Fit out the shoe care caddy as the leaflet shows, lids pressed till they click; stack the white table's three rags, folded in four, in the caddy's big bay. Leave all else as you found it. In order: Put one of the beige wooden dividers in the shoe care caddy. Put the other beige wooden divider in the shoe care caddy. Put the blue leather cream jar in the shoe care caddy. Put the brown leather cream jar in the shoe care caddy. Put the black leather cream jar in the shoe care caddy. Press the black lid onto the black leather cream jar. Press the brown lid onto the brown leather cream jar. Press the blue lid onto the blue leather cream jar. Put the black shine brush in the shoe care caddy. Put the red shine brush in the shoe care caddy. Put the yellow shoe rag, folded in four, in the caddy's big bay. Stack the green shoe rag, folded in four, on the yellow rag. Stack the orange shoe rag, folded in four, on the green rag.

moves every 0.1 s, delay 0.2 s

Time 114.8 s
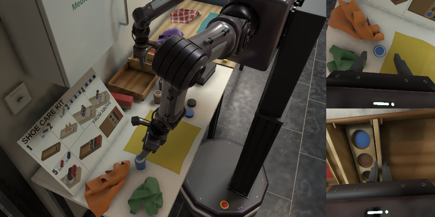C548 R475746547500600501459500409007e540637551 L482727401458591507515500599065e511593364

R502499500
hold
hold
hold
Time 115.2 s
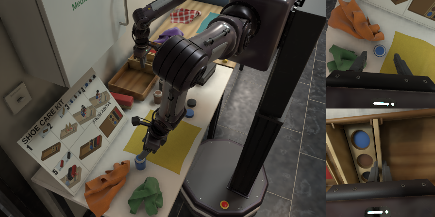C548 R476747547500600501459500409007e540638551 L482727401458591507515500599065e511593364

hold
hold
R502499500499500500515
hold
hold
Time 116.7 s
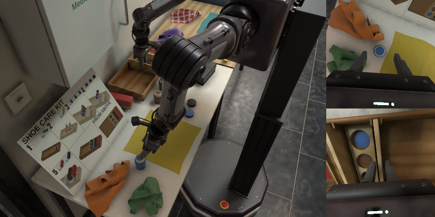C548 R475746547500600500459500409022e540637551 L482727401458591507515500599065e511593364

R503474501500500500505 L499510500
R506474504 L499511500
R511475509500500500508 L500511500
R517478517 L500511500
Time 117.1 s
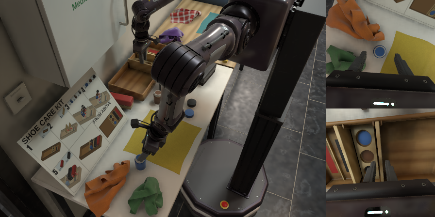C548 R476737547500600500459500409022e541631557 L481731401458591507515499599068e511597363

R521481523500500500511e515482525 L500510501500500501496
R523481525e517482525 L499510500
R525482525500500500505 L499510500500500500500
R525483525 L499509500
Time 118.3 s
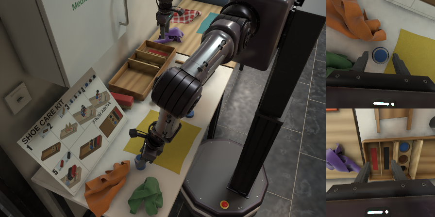C548 R506716576499600501462500407049e572614589 L479744401458591507515499599058e510612361

R531493523500497500500 L500505500
R528494521 L500505500
R523495517500499500500 L501503500
R514497510 L500501500
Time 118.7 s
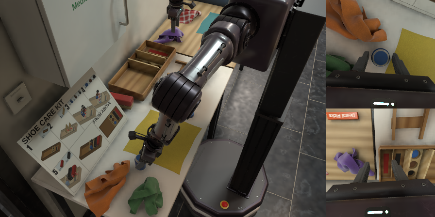C548 R519713586500600501466500406052e586611594 L478747402458591507515499599056e510615361

R506498505500499500505 L500501500
hold
hold
hold
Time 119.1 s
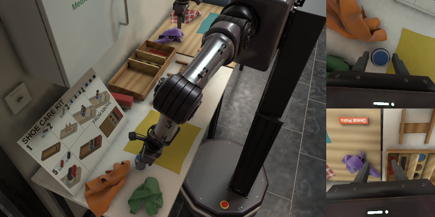C548 R526711591499600500467500405052e593611596 L478748402458591507515499599056e510617361

R502499500500500500497
hold
hold
hold
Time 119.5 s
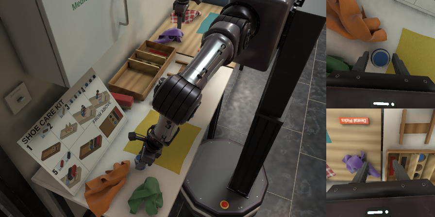C548 R526711591500600501467500405057e593611596 L478748402458591507515499599056e510617361

hold
L501499500
R501500499
hold
R500500500
hold
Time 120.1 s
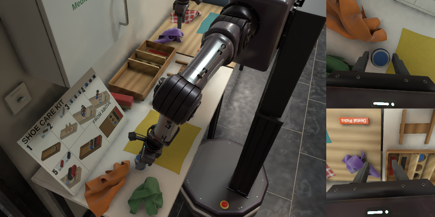C548 R526711591500600501467500405054e593611596 L478748402458591507515499599056e510617361

hold
hold
L501499500500500500496
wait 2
L501500500500500501496
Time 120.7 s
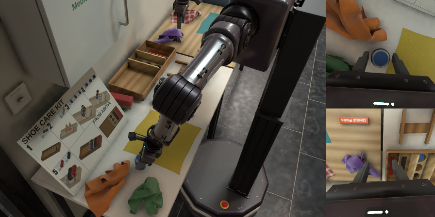C548 R525712591500600501467500405054e593611596 L478748402459591507515499599056e510617361

L501500500500500501496
L502499500500500500496
L501499500500500500496
L501499500500500500496
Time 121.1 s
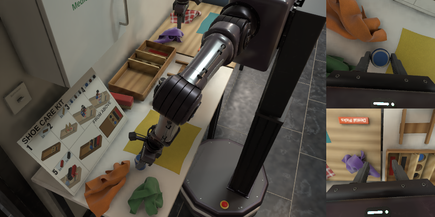C548 R525712591500600501467500405054e593611596 L478748402458590507515499599046e510617360

L501499500500500500496
hold
L501499500500500500496
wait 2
L501498500
L501496500
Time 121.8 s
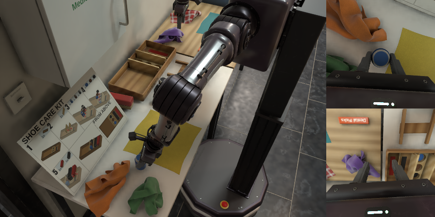C548 R525712591500600501467500405054e593611596 L478748402458591507515499599043e510617361

L501489500
L501481500
L501474501
L501472503
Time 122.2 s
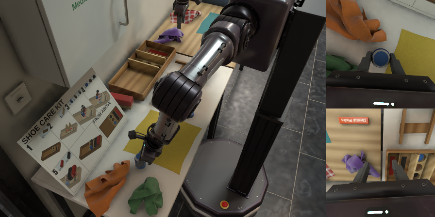C548 R525712591500600501467500405054e593611596 L478745402458591507515499599043e510615361

L502476510500501500500
L504482520500502500500
L505487531500503500500
L505491539500504500500
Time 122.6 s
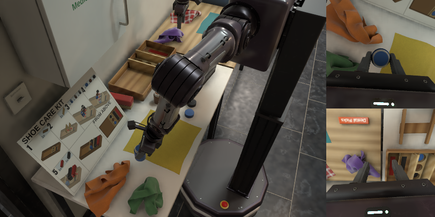C548 R525712591500600501467500405054e593611596 L478734405458591507516499599043e510604362

L506494542500504500500
L506495542500504501500
L506494542500504501500
L506494543500504500500
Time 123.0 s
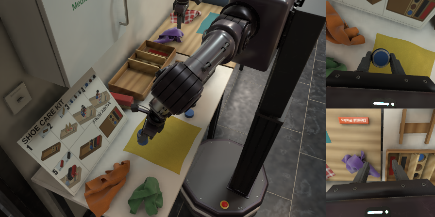C548 R525712591500600501467500405054e593611596 L480731422459591510522500598043e510609361

L506494543500504500500
L506494543500504500500
L506495543500504500500
L505495542500504500500
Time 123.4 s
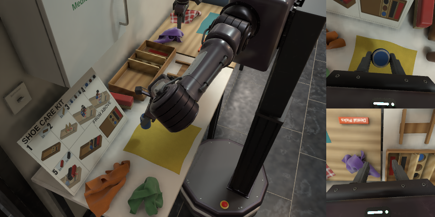C548 R525712591500600501467500405054e593611596 L483729442459591512528500596043e509625362

L506495542500504500500e493548528
L506495542500504500500e494547534
L507495542500504500500e495548540
L506495542500503500500
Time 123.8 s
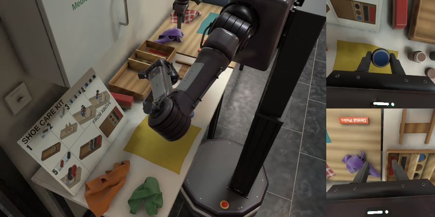C548 R525711591500600501467500405054e593610596 L485727461460591515534500594043e507647371

L505494542500503500500
R501499499 L506495541500504500500
L505497536e476504547
L504498530500501500500e458478542
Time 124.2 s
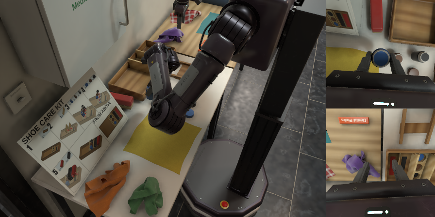C548 R525712591500600500467500405054e593610596 L487724480461591517539499592043e505667390

L502499526e461473539
L502500530e471478543
L503499537e480483549
L504499541e486483551
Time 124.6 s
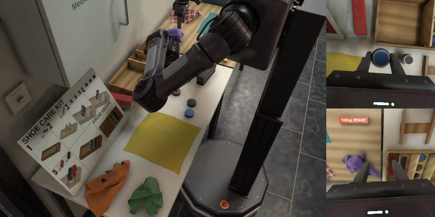C548 R525712591500600500467500405054e593610596 L488724494461591518541500591043e492663410

L504499542e490480550
L503499542500501500500e492476549
L503499542e496474549
L503499541e501474547
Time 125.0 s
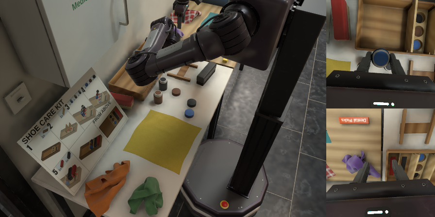C548 R526712591499600500467500405054e593610596 L489725513461591517540500591043e485655432

L503498541e508483542
L503498541e514493538
L503500540
L503501538
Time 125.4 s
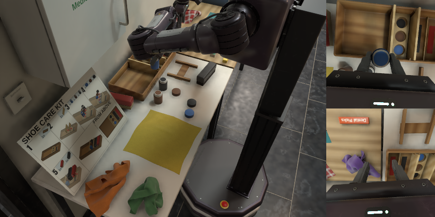C548 R526712591500600500467500405054e593610596 L490725533462591517541500591043e486645453

L503503533
L503508523
L502514512
L501517504e510511505
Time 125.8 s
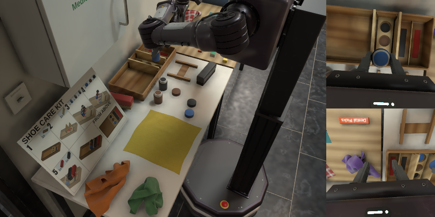C548 R526712592500600500467500405054e593610596 L491726549462591517541500591043e494644467

L501517500
L502517499
L502516499
L501514498
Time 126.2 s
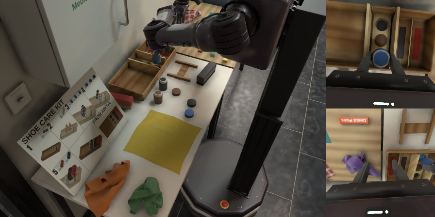C548 R526712591500600500467500405054e593610596 L491734552461591517541500591043e498647470

L500511498
L501506498
L501502498
hold
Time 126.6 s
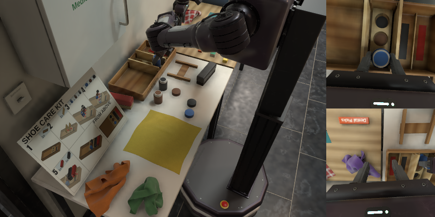C548 R526712591499600500467500405054e593610596 L492741552462591517541500591043e500650470

hold
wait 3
L499498497
hold
hold
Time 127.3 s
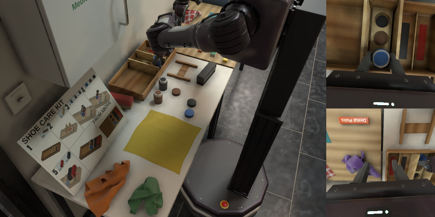C548 R526712591500600500467500405054e593610596 L492741552462591518541500591043e500650470

L501499498
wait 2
L501500499
L500501499
L500502498
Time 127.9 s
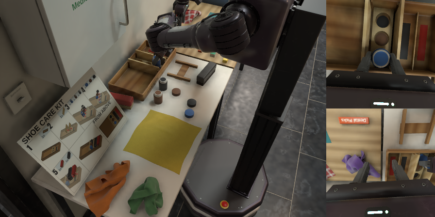C548 R526712591500600500467500405054e593610596 L491741551462591518541500591043e500650470

L501502498
L501502498
L501502499
L500502499
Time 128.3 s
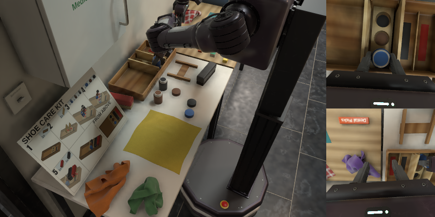C548 R526712591500600500467500405054e593610596 L491742551462591517541500591043e500651470

L500501499
L501501498
L501502498
L500502498
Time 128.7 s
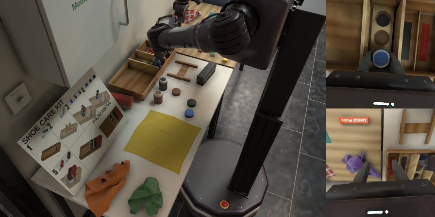C548 R526712591500600500467500405054e593610596 L491744552462591517541500591043e501651470

L500502499
L501502499
L501502499
L501502498
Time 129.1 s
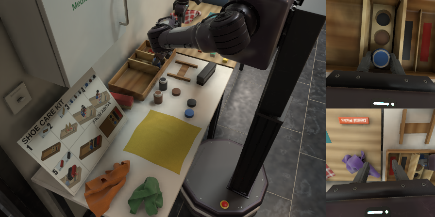C548 R526712591500600500467500405054e593610596 L491745552461591517541500591043e502652471

L501502498
L501502498
L500499499500500500500
hold
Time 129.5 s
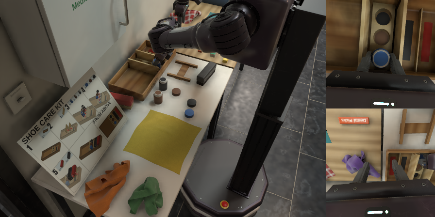C548 R526712591499600500467500405054e593610596 L491746552461590518541500591043e502652471

L501499498
L501499498
hold
hold
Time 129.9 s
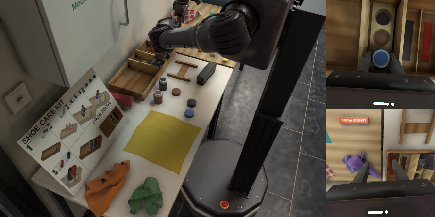C548 R526712592500600500467500405054e593610596 L491746552461590518541500591043e502652471

L501499498500500500514
L501499498500500500506
hold
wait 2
L500499499
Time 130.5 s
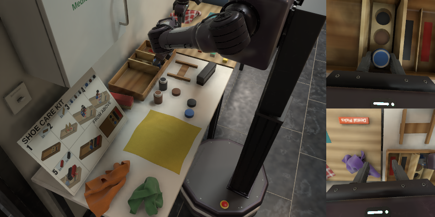C548 R526712591500600500467500405054e593610596 L491746552461590518541500591048e502652471

hold
hold
hold
R500499498500500500504 L501497498
R499500496 L502493498
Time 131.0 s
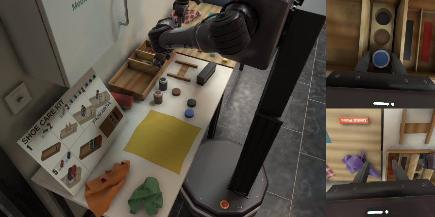C548 R526712591500600500467500405054e593610596 L491746552461591518541500591049e502652471

R498501494 L502489498
R497501493500501500500 L503486497
R497502492 L503483496
R497502491500501500500 L504481496
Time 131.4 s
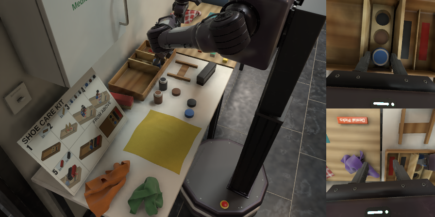C548 R525712590500600500467500406058e592610596 L492743551461591518541500591049e501651470

R497502491 L505481495500500500505
R497502492501501500500 L505484489
R497503492 L506486483
R496502492500501500500 L506489475500500501500
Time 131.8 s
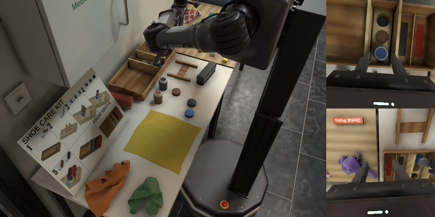C548 R523714587500600500466500406058e590611595 L494735550461590518541500591049e498649469

R496502492 L507491468500500502503
R497502491500501500500 L507492464
R497502491500501501504 L507493462500499501500
R497502491500501501500 L506494462e488498478
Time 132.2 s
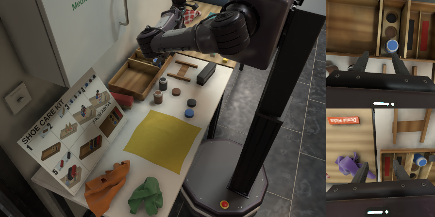C548 R521715584500600500465500407058e587612595 L497731538460590518541500591057e493650461

R497503490500501500500 L504495463e485488481
R497504487500502500500 L499496463e483480483
R497505483500502500504 L495498462499500499505e482476481
R497506478500501500497 L493498461e484477477
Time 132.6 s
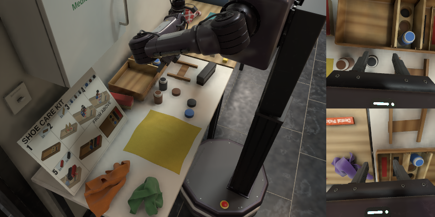C548 R520717580499600500463500407062e585613594 L498728522459589519541500591057e487648451

R497507475500501500500 L492498461499500498500e487483471
R498507474500501500500 L492499462499500498500e490490466
R498507475501502500500 L492499462499500498505
R498507475 L492498463499500498497
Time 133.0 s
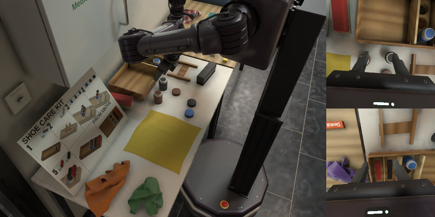C548 R518720571500600500461500408059e580615593 L495727505461590518541500591062e479639440

R498507474500501500500 L492498463499500498500
R497507474499502500500e483504492 L492499463
R498507475 L492499463499500499500e504495454
R498507476500501501500 L492498462499500498500
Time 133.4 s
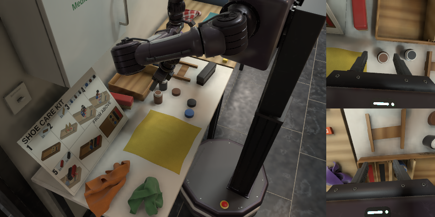C548 R517723559500600501459500409059e575618591 L491727489463592516541500591059e477635422

R498507475500502501500 L492498463499500498500
R498507475500502500500 L492499463499500498500
R498507476 L492498464
R498508476500501500500 L492498464500500499500
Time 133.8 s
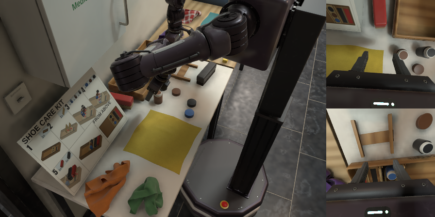C548 R515727548499600500456500410059e568620587 L487726472466593515541500591059e480631401

R499507476500502500500 L493498465499500498500
R499506479 L495499471
R499505484 L496499479
R500503491 L498499488
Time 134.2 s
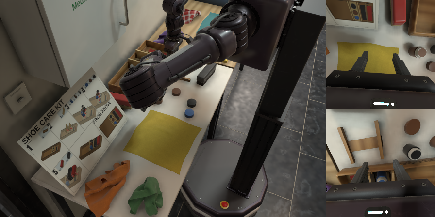C548 R514730538500600501454500411059e562625583 L483726456468594514541500591059e489626381

R501501496500501501500 L500499495
hold
R501500501500500500500
hold
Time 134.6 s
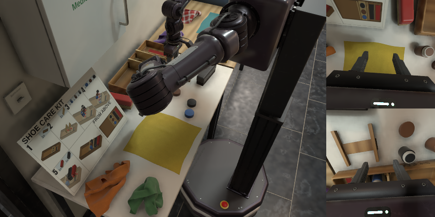C548 R514732534499600501453500412059e559627580 L482726451468594514541500591059e495624374

hold
hold
R502499500
L502500501
L502500502
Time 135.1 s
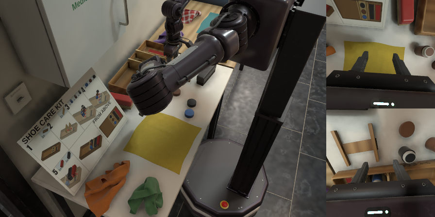C548 R513732534500600501453500412059e559627580 L482726451468594514541500591059e495624374

hold
hold
hold
B500500504
B499500515
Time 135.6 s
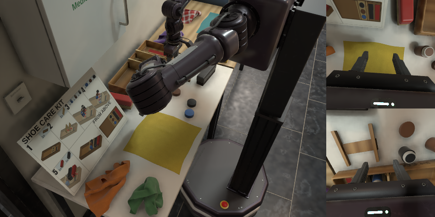C548 R514732534500600501453500412059e559627580 L482726452468594514541500591059e494624374

B498500531
B497500546
B496500557
B495499564
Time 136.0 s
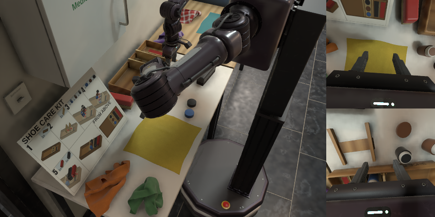C548 R511732530499600501458500409059e554627578 L483726447468594512536500593059e499624370

B495499566
B496500565
B497500559
B497499550
